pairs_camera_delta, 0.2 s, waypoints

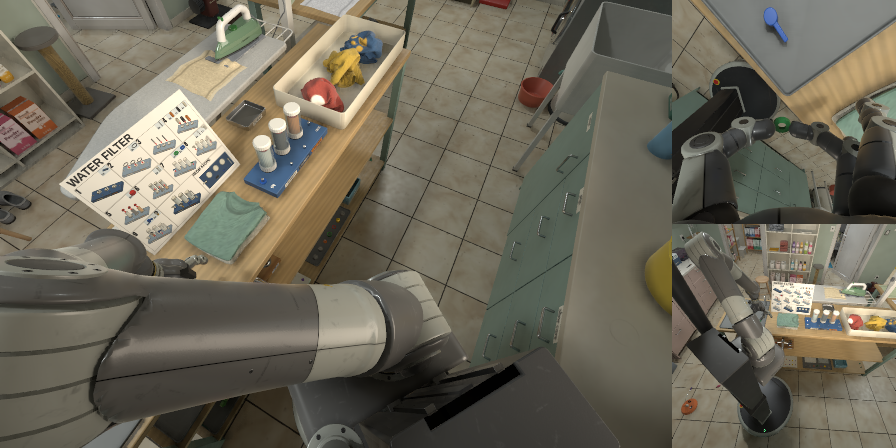R -340 186 770, 13 46 88, -34 -81 47, 16, tips 0 -23 158, 30 101 173, 0 16 160, -30 100 174. Base. Head -26 60. Camera 895, 0 -50 -86

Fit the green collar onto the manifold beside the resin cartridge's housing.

position x=-1 y=+0 z=+1 rotation rx=+0.1 ry=+0.0 rz=-0.1 grip=-15 thumb thumb_x=+0 thumb_y=+3 thumb_z=-1 index index_x=+0 index_y=+0 index_z=+0 middle middle_x=+0 middle_y=-4 middle_z=-2 ring ring_x=+0 ring_y=+0 ring_z=+0 | base forward=+23 left=+0 turn_left=+0.0
